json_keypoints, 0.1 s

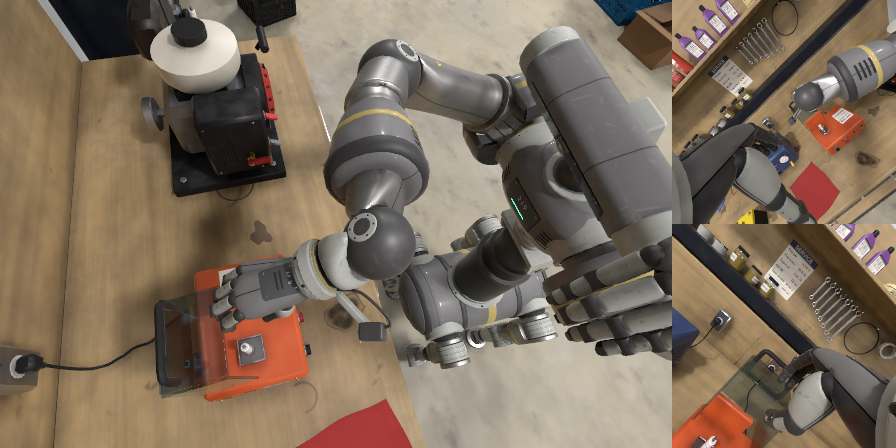R 695 105 386, 35 0 -94, 94 0 35, 33, tips 13 16 104, 18 62 105, 3 62 105, -10 62 102, -23 64 92. L 384 196 574, 0 0 -100, -100 0 0, 81, tips 13 10 103, 18 -89 104, 3 -89 105, -11 -90 102, -24 -88 86. Camera 632 211 837, -15 -42 -90, -97 25 5
{"right": {"points": [652.9, 105.8, 498.0, 669.9, 105.4, 376.3, 719.8, 105.4, 394.9], "thumb": [13.0, 16.4, 104.2], "index": [18.2, 62.1, 105.4], "middle": [3.3, 62.3, 105.1], "ring": [-10.4, 62.4, 102.4], "little": [-22.7, 64.1, 91.9]}, "left": {"points": [383.8, 196.5, 693.7, 333.6, 196.5, 573.6, 434.2, 196.5, 573.7], "thumb": [12.6, 10.3, 103.3], "index": [17.8, -89.0, 104.3], "middle": [3.3, -89.5, 105.3], "ring": [-10.6, -90.1, 102.1], "little": [-23.6, -87.9, 85.7]}}

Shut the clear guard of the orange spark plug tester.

{"right": {"points": [689.7, 106.6, 517.3, 711.8, 106.9, 396.4, 761.1, 107.3, 417.3], "thumb": [13.1, 16.5, 104.2], "index": [18.2, 62.3, 105.4], "middle": [3.3, 62.9, 105.6], "ring": [-10.4, 63.0, 102.4], "little": [-22.6, 64.3, 91.9]}, "left": {"points": [384.3, 196.6, 693.5, 334.1, 196.6, 573.5, 434.7, 196.6, 573.5]}}
